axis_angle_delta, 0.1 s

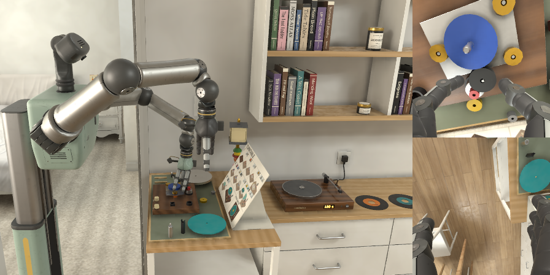R 571 -198 453, 0 0 -100, 0 100 0, 126, tips 0 -75 145, 23 74 147, 0 74 147, -23 74 147. L 491 371 89, -4 -3 -100, 28 96 -4, 46, tips 0 33 145, 23 -103 129, 0 -31 147, -23 -102 129. Base. Camera 519 -1475 954, 4 95 -32, 100 -3 2

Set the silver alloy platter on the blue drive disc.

right position: 0.0 0.0 0.0
left position: 0.0 0.1 1.4; gripper: 4.6; thumb: 0.0 -0.1 0.0; index: 0.0 0.1 0.0; middle: 0.0 0.1 0.0; ring: 0.0 0.0 0.0
base: 0.0 0.0 0.0
